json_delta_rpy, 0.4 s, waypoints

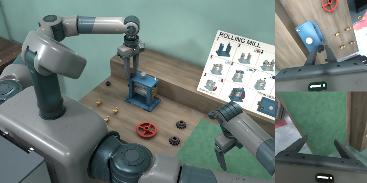R 505 -434 118, 25 -23 -94, 85 -42 33, 120. L 665 160 166, -1 0 -100, -95 30 1, 37. Base. Camera -285 -490 1008, 65 42 -64, 55 -84 1

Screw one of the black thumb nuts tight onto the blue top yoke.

{"right": {"position": {"x": 0.0, "y": -0.2, "z": 0.0}}, "left": {"position": {"x": 0.0, "y": -0.1, "z": -0.4}, "rotation": {"roll": 0.1, "pitch": -0.5, "yaw": 59.6}}}
